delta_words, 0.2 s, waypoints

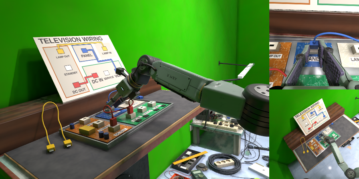R -110 233 812, -64 62 45, 58 1 81, 21. Base. Camera 308, -2 22 97, 100 8 0

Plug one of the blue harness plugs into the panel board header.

R down 13 tipaway 0 close 21 B500500500
